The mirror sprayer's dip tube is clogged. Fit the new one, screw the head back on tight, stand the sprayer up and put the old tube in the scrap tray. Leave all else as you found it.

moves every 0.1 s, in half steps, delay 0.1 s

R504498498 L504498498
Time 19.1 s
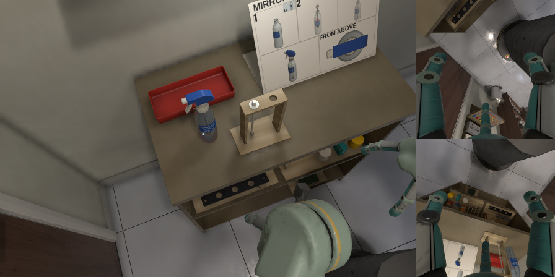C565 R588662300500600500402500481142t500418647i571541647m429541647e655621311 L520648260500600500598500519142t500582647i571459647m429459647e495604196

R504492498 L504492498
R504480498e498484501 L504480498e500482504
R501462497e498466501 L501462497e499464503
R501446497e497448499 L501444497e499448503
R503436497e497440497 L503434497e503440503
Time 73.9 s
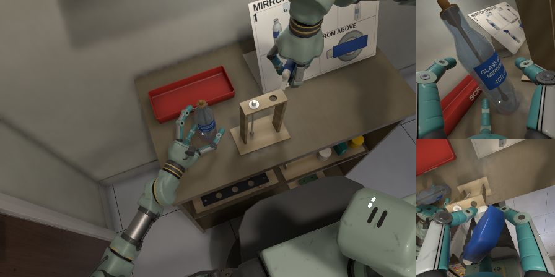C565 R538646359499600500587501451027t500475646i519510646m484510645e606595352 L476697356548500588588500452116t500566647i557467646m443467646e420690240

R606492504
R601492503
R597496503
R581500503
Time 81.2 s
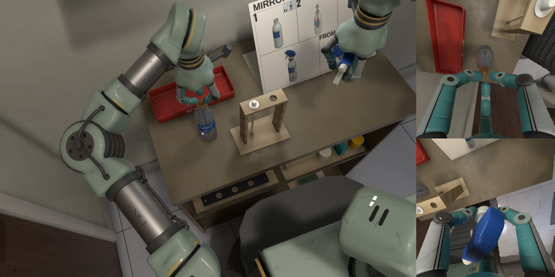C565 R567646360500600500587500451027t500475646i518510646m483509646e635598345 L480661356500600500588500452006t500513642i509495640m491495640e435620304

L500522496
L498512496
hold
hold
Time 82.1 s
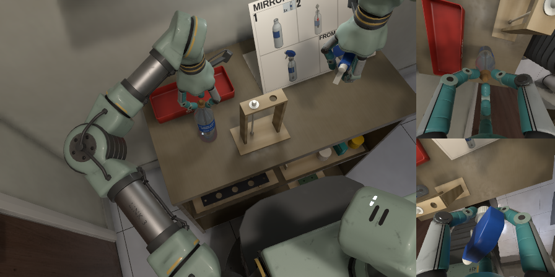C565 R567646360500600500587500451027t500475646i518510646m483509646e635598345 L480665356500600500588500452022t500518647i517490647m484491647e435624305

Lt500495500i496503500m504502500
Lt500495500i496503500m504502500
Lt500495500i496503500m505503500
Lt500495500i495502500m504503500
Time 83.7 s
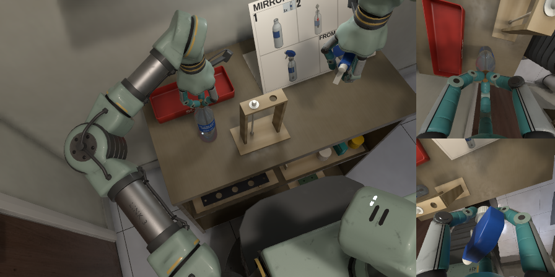C565 R567646360500600500587500451027t500475646i518510646m483509646e635598345 L480665356500600500588500452006t500510646i510495646m490494646e435624305

L498488496
L498486496
hold
hold
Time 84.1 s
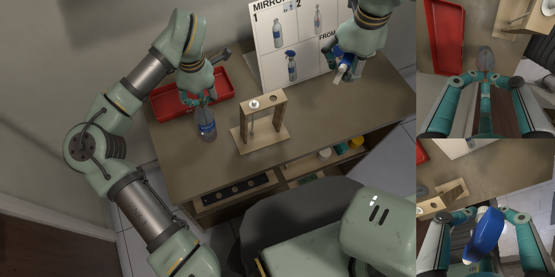C565 R567646360500600500587500451027t500475646i518510646m483509646e635598345 L479663356500600500588500452006t500510646i510495646m490494646e435623305

hold
L499488498
L501478497
L501466497
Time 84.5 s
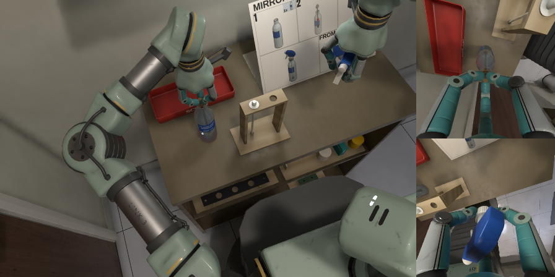C565 R567646361500600500587500451027t500475646i518510646m483509646e635598345 L479662356500600500588500452006t500510646i510495646m490494646e435621304

L500458494
L498450494
L498442496
L498440496
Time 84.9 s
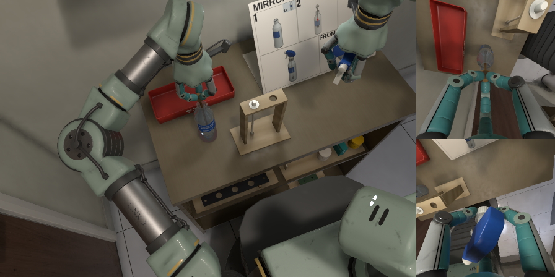C565 R567646360500600500587500451027t500475646i518510646m483509646e635598345 L479654356500600500588500452006t500510646i510495646m490494646e436615304

L500440496
L500440494
L500440496i482509488m519512487
L498438496
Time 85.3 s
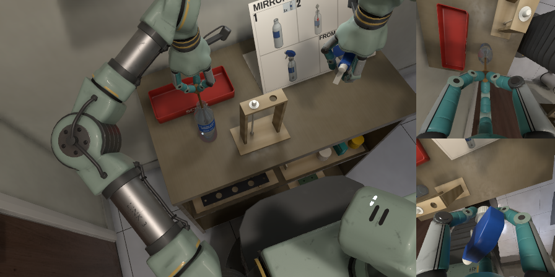C565 R567646360500600500587500451027t500475646i518510646m483509646e635598345 L479644356500600500588500452006t500510646i510495646m490494647e438607302

L500438496e522462500
L499440498
L501444497
L499454498
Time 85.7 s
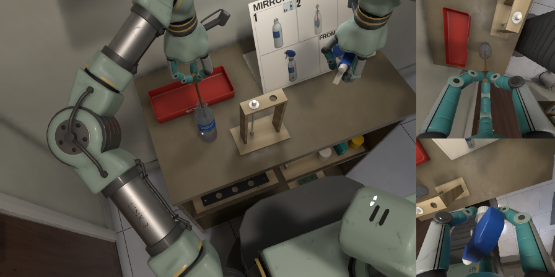C565 R567646360500600500587500451027t500475646i518510646m483509646e635598345 L479635356500600500588500452006t500510646i510495646m490494647e441602302

L500464496
L500478496
hold
hold
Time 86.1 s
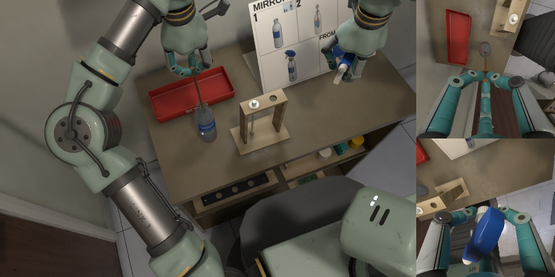C565 R567646360500600500587500451027t500475646i518510646m483509646e635598345 L479629355500600500588500452006t500510646i510495646m490494647e443597301

hold
L497490499
L497484499
L497474499
L498468496
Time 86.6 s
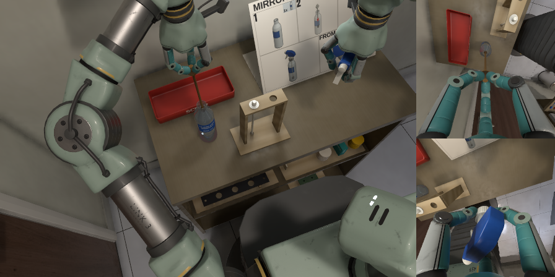C565 R567646361500600500587500451027t500475646i518510646m483509646e635598345 L479627356500600500588500452006t500510646i510495646m490494647e444595300

L498462496
L498458496
L501454497e531460491
Ri469475473m528482481 L502452499e537454489
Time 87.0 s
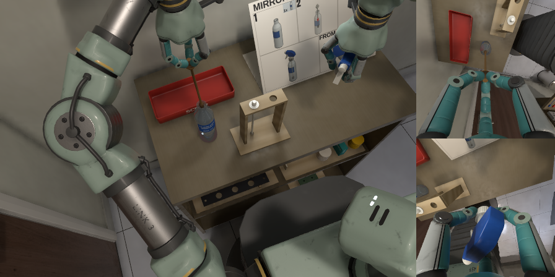C565 R567646360500600500587500451027t500475646i518510646m483509646e635598345 L479622356500600500588500452006t500510646i510495646m490494647e447591299

L501452497e537454489
L498458496e531464491
L495468498504496498500
L492482501507492495500
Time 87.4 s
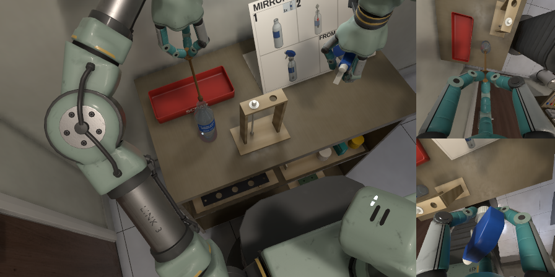C565 R567646360500600500587500451027t500475646i518510646m483509646e635598345 L479613356500600500588500452006t500510646i510495646m490494647e452582296

L486490504511486491500
L482494503514482488500
L476498499517480484500
L472502496521478483500
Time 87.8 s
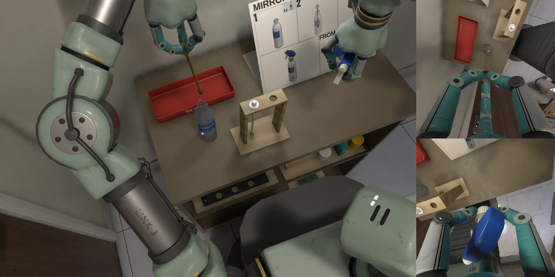C565 R567646361500600500587500451027t500475646i518510646m483509646e635598346 L476612357506599508592497461006t500510646i510495646m490494647e447585294

L466508492521476483500
L464514491520474481500
L461524490520474481500
L461534490520474481500
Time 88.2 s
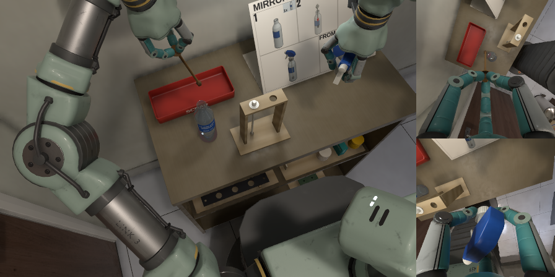C565 R567646360500600500587500451027t500475646i518510646m483509646e635598345 L471614357514597520596492473006t500510646i510495646m490494647e438591291

L459540491521474483500
L459544489521476483500
L459546489520476481500
L459550489520476481500e442594466
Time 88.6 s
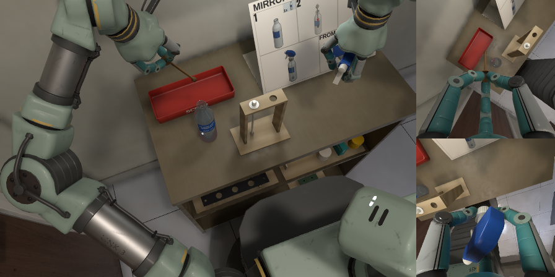C565 R566646360500600500587500451027t500475646i518510646m483509646e635598345 L463623356521591536598483487006t500510646i510495646m490494647e422608284

L464554491520474481500e450590464
L471556493521474483500e456588462
L480556493520476481500e461586460
L485554495518478480500
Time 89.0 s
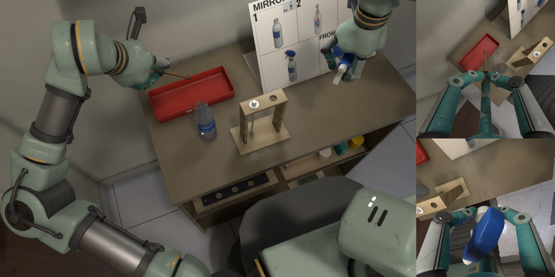C565 R566646360500600500587500451027t500475646i518510646m483509646e635598345 L458632356524583551596473500006t500510646i510495646m490494647e414623276

L489552500509484475500
L492552506500490470500
L491554510496494465500
L491556515493496464500
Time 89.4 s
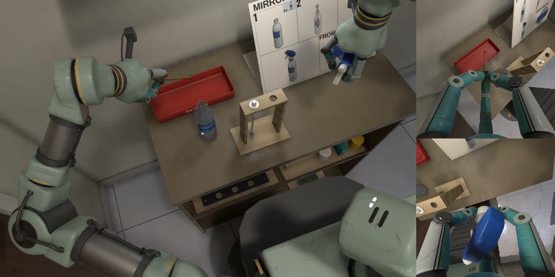C565 R566646360500600500587500451027t500475646i518510646m483509646e635598346 L456642357533577555590456506006t500510646i510495646m490494647e410635272

L490558517493496464500
L491560519493498464500
L491562525495498463500
L492564532495498463500
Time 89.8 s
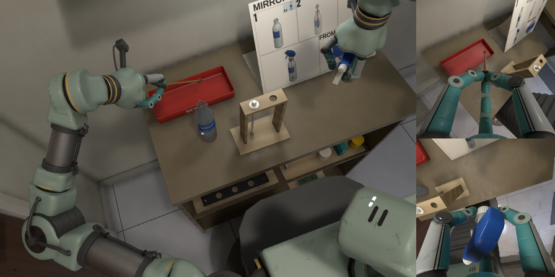C565 R566646360500600500587500451027t500475646i518510646m483509646e635598346 L455651360547571553580440510006t500510646i510495646m490494647e410643270

L493566535495496463500
L493570535493496464500
L491570536494496466500
L492572538494496466500i482509489m520511486
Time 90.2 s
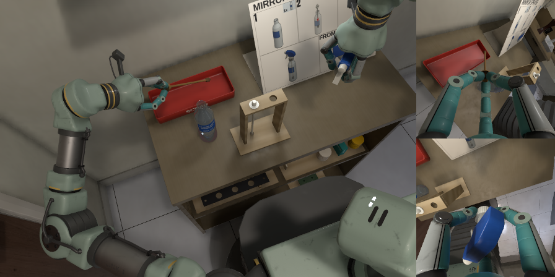C565 R566646360500600500587500451027t500475646i518510646m483509646e635598346 L453664367562559551562423514006t500510646i510495646m490494647e412657272

L490574539496496465500
L491576541495496463500
L490572539494496466500
L491564536496498469500
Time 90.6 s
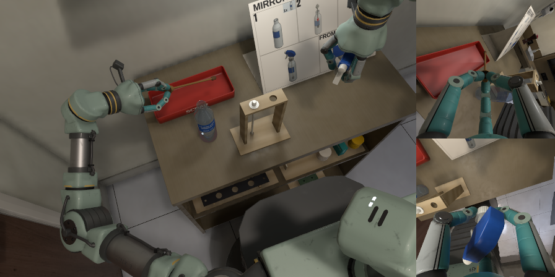C565 R566646360500600500587500451027t500475646i518510646m483509646e635598345 L452676373571548551546413517006t500510646i510495646m490494646e415665274

L495552530496498476500
L497542525497498482500
L500524515497498488500
hold
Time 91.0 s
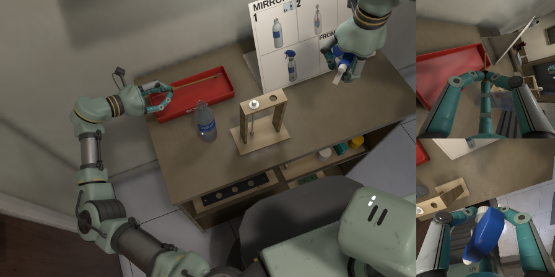C565 R566646360500600500587500451027t500475646i518510646m483509646e635598345 L451685379577538551532407521006t500510646i510495646m490494646e421671281

hold
hold
hold
hold
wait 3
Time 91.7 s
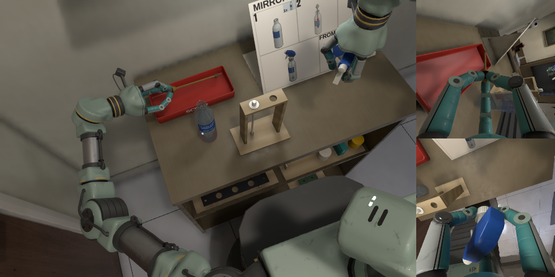C565 R566646360500600500587500451027t500475646i518510646m483509646e635598345 L451686379578537551531407521006t500510646i510495646m490494646e422672281

L503504501
L503512503502502499500
Rt501531481i469475474m527481481 L503524507503502497500
L502532510503502497500
L503538512502502495500
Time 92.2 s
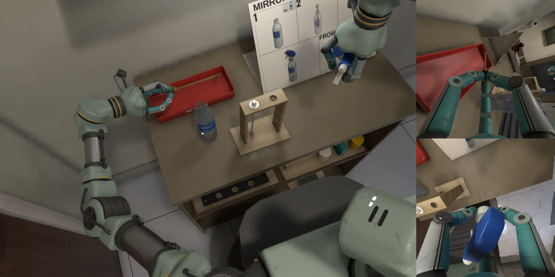C565 R566646360500600500587500451027t500475645i518510646m483509646e635598345 L451690381579536551530407519006t500510646i510495646m490494646e424673283

L502542510502502495500
L501542508504504494500
L500540504
L500532504503502497500
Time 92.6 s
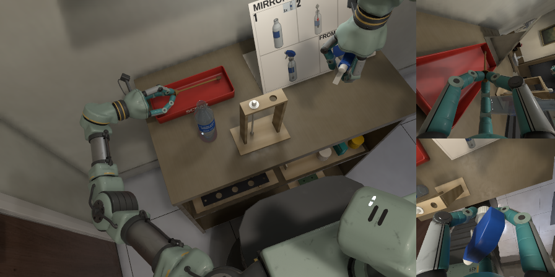C565 R566646360500600500587500451027t500475645i518510646m483509646e635598345 L450696383580533550527405518006t500510646i510495646m490494646e426675286

L501522502
L502512499
hold
hold
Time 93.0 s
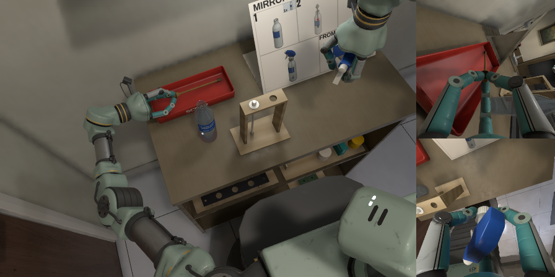C565 R566646360500600500587500451027t500475645i518510646m483509646e635598345 L450701383581531550526405517006t500510646i510495646m490494646e429676289

hold
L501496497502500499500t499490495i486507492m515509491
Lt500497498i495502497m505503497
Lt500501500i501500500m499500500
Lt500502500i502499500m498499500
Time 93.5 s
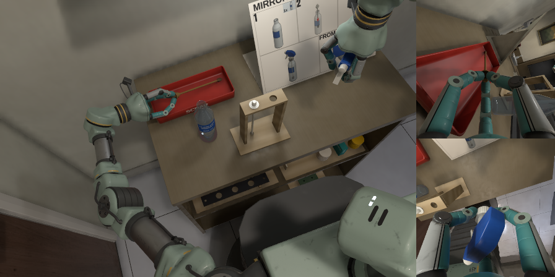C565 R566646360500600500587500451027t500475645i518510646m483509646e635598345 L450701384581530550526405516008t500511646i510494646m489494647e429676289

Lt500503500i503498500m498498500
Lt500504500i503498500m497498500
Lt500512500i510494500m490494500
Lt500512500m491495500
hold
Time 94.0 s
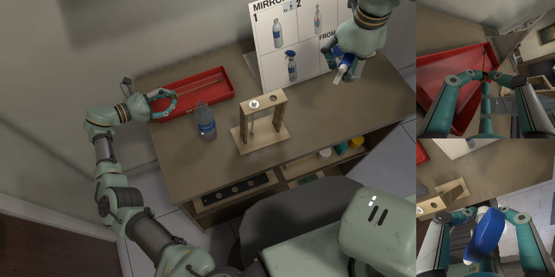C565 R566646360500600500587500451027t500475645i518510646m483509646e635598345 L450701384581530550526405516024t500520647i517490646m483490647e429676289

hold
hold
hold
hold
